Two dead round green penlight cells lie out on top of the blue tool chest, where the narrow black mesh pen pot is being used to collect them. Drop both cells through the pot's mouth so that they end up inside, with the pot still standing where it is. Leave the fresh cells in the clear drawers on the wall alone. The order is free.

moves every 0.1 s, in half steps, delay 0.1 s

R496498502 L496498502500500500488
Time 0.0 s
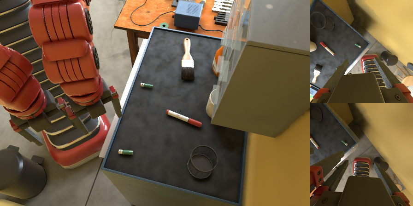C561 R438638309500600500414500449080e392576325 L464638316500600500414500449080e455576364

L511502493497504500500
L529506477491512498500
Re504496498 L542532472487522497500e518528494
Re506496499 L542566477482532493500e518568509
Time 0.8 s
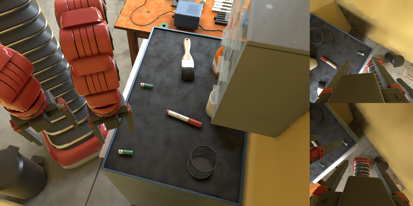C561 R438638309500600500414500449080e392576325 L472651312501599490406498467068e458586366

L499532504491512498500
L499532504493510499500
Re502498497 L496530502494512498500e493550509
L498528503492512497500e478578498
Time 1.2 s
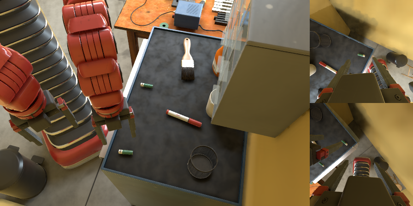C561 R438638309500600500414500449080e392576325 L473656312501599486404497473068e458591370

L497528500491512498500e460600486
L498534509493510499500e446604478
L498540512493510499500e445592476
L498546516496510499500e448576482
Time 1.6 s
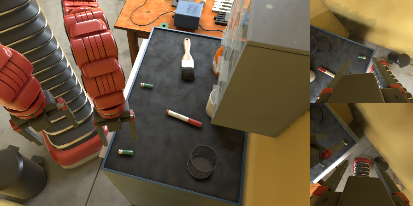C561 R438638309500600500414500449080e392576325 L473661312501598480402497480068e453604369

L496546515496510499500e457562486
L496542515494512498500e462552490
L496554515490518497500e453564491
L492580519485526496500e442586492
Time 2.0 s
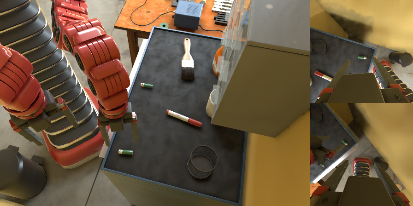C561 R438638309500600500414500449080e392576325 L473668314500597477401497487068e445615367

L490600523484530495500e438602497
L489606527482532493500e448604504
L490586525488526493500
L493552518
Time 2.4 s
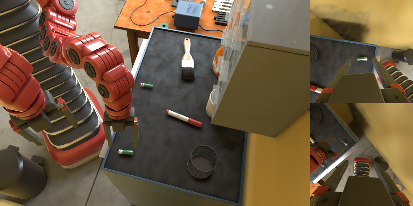C561 R438638309500600500414500449080e392576325 L472683317497595468400498503068e436629367

hold
hold
R497498500
hold
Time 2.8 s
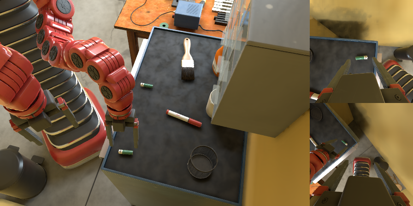C561 R438638309500600500414500449080e392576325 L471688318497594466400500508068e433635368

hold
hold
L498494503
hold
hold
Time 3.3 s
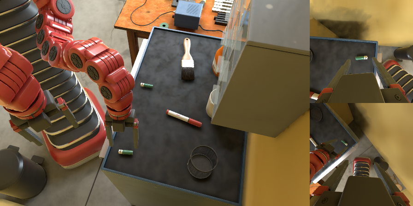C561 R438638309500600500414500449080e392576325 L471688318498594466400500508068e433635368

L496496502
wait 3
L498518499
L499538494
L499556492
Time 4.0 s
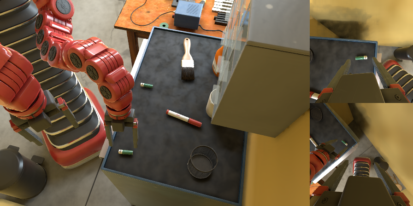C561 R438638309500600500414500449080e392576325 L471688318498594466400500508068e433635368

L497560490
L496554492
L498544493
L497530498
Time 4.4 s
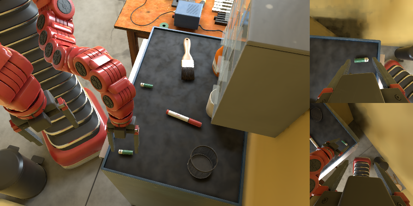C561 R438638309500600500414500449080e392576325 L471697317497594467400500508068e434640369

hold
hold
hold
L497498500
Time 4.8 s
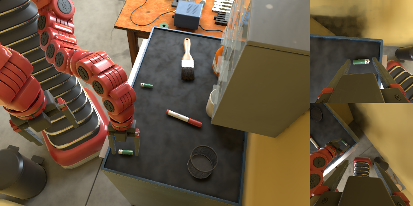C561 R438638309500600500414500449080e392576325 L471701316497594466400500508068e434643370

hold
L497496500500502500460
L499496502500502500460
L499496502500500500460
L499498502500500500460
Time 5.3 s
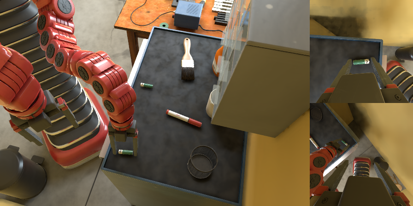C561 R438638309500600500414500449080e392576325 L471701316497594466400500509053e434643370

L499498502500500500490
L499498502498500499490
L500484503498500499490
L506460505
L522436505497494500500
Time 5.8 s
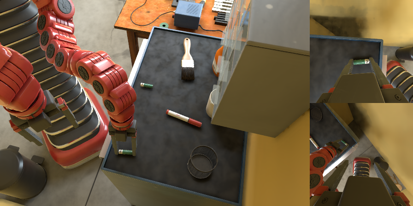C561 R438638309500600500414500449080e392576325 L471701316497594466400500508049e434643370

L544420502494482498500
L568414495490470497500
L587418487487460494500
L599426485484454495500
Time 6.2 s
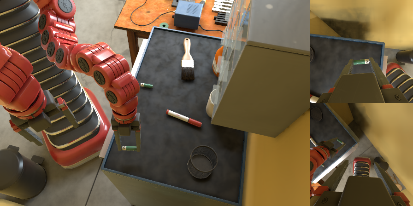C561 R438638309500600500414500449080e392576325 L477690316501593463400501501049e437637369

L606438482482452493500
L609446479481452492500
L611454479481452492500
L616460477479450491500
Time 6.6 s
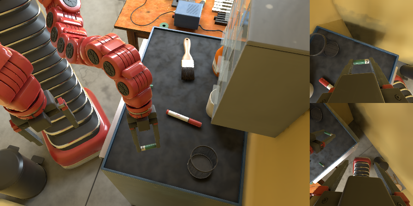C561 R438638309500600500414500449080e392576325 L494680313514590458403503475049e446633371

L616466477481452492500
L618472477479452491500
L618478477481452492500
L614490479481452492500
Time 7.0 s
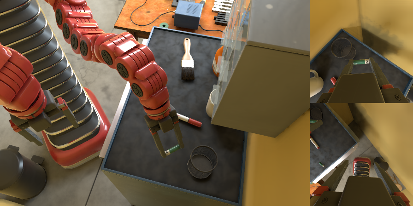C561 R438638309500600500414500449080e392576325 L513675309529585455413503450049e457629373

L607502481482454491500
L582510486485462493500
L550506491489476494500
hold
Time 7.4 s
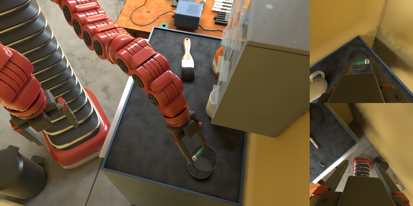C561 R438638309500600500414500449080e392576325 L530675306543580457428501430049e467625372

L503498500
hold
hold
hold
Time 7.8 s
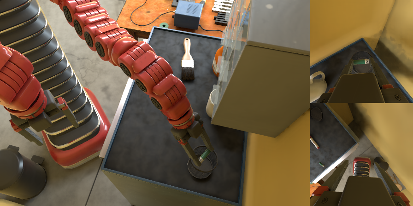C561 R438638309500600500414500449080e392576325 L534675305546578457432500427049e468625371

hold
L497496500500500500514
L497496500500500500511
hold
hold
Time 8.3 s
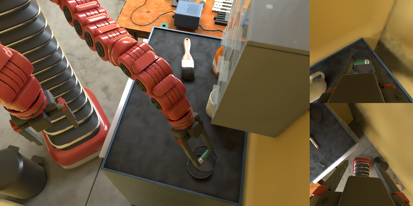C561 R438638309500600500414500449080e392576325 L534675305546578457432500427060e468625371

L490490510
L477478523
L461474546500498500500e453530514
L444474570500494503500e426536515
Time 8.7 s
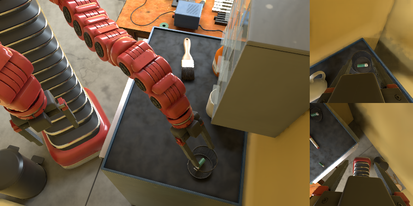C561 R438638309500600500414500449080e392576325 L533674306546578457432500427060e466627372

L435480594502486507500e410536507
L429494612504476511500e400534494
L426508622506468515500
L423522628509464517500
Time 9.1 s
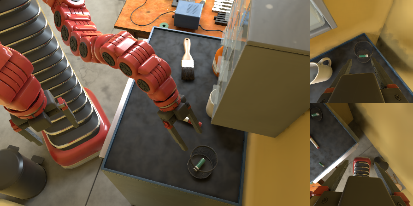C561 R438638309500600500414500449080e392576325 L524671318547578460436499423060e452633373

R497498500 L424528631511464519500
L425530629511464519500e423518495
L423532628511464519500e421504496
L423534628511464519500e426494497
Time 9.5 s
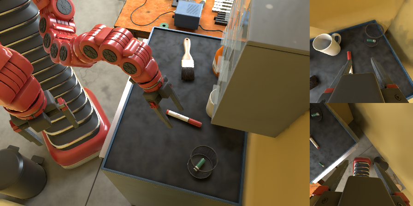C561 R438638309500600500414500449080e392576325 L512674339547583471452496413060e437638372

R496498502 L423538628511464519500e433500500
L425538629509462517500e444504506
L426536628509462517500e445498508
L425538627511464519500e453506511
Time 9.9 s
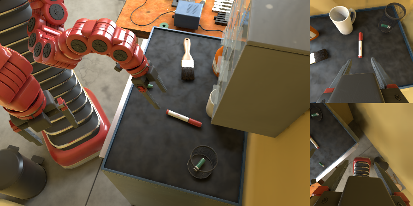C561 R438638309500600500414500449080e392576325 L501679359543588482469496405060e426637373

L427536623509464517500e463504511
L433528613510468516500e468504511
L445520592507474513500e478496508
L462512557e488494503
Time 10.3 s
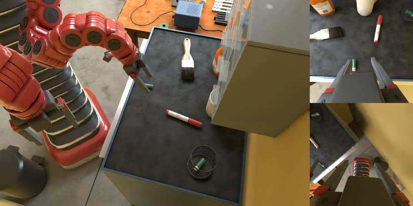C561 R438638309500600500414500449080e392576325 L490685378538592493488497401060e418638375

hold
L491502511503496502500
hold
hold
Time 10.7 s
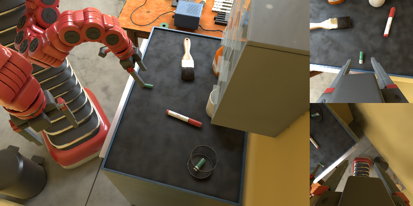C561 R438638309500600500414500449080e392576325 L486687385535594497495499400060e416637375

L500520503500500500470
L506540502500500500500e502530514
L509558502e503548522
L512562502e504550524
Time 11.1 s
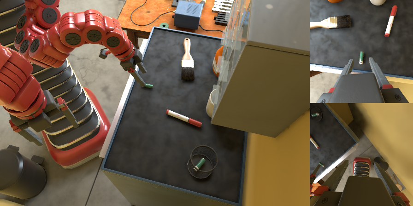C561 R438638309500600500414500449080e392576325 L486690385534594498495500400042e416639376

L512554502e504542521
L507546501e502534517
L503528500e501524511
hold
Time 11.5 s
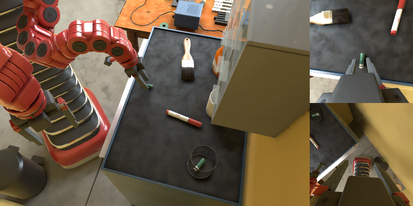C561 R438638309500600500414500449080e392576325 L488699385534594499496500400030e417646379

hold
hold
hold
L498498503500500500470
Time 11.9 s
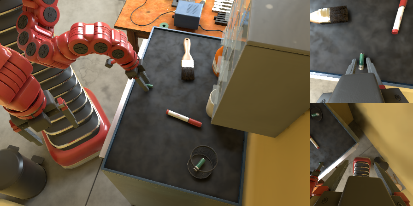C561 R438638309500600500414500449080e392576325 L488701385534594498496500400030e417647380

hold
hold
hold
hold
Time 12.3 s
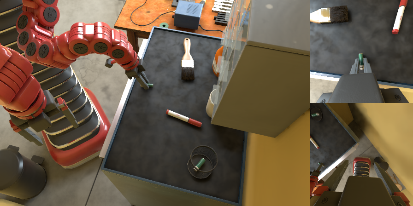C561 R438638309500600500414500449080e392576325 L488701385534594498496500400013e417647380

hold
L501486493
L505468481
L518450458500502497500
L533438429500504497500
L549436406498508493500
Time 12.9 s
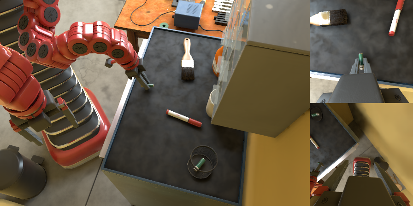C561 R438638309500600500414500449080e392576325 L489698382534594498495500400013e418646379

L559438391497514490500
L565440383494518488500
L567446377496520486500
L571448375494520485500
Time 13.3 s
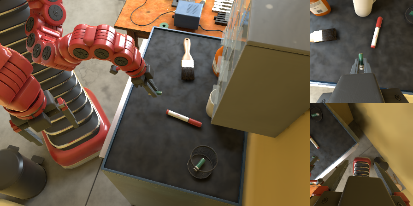C561 R438638309500600500414500449080e392576325 L498688367538592497490501401013e425641373

L571452372492522484500
L572452371491522485500
L569456371491522485500
L571458372491522485500
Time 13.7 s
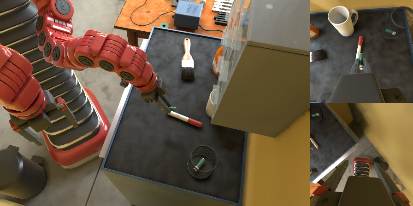C561 R438638309500600500414500449080e392576325 L510681346544589491480500402013e436636369

L571462372491522485500
L570464374493522487500
L567468377493522487500
L564472385493520487500
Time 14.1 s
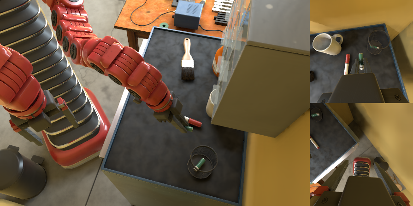C561 R438638309500600500414500449080e392576325 L522675325550585485469501405013e452628368

L558478398493518489500e577416461
L545480421492514494500e554426458
L524482450e529448470
hold
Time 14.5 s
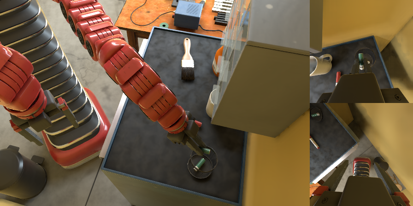C561 R438638309500600500414500449080e392576325 L533672308553582478459502409013e465615363

hold
L497496500498500499500
R496498502
hold
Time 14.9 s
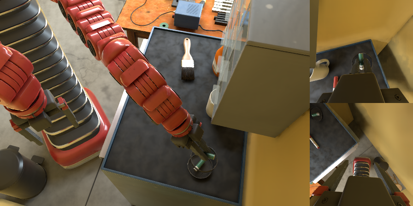C561 R438638309500600500414500449080e392576325 L534670305553581475458500409013e467613362

R497498500 L497500500
L497516500
L497538500
L497550500
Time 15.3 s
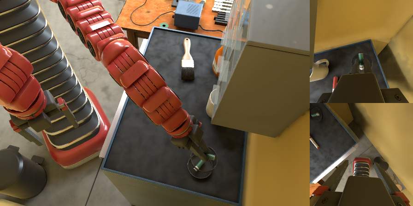C561 R438638309500600500414500449080e392576325 L534671305554581475458500409013e466613362

L494552501
L496536502
hold
hold
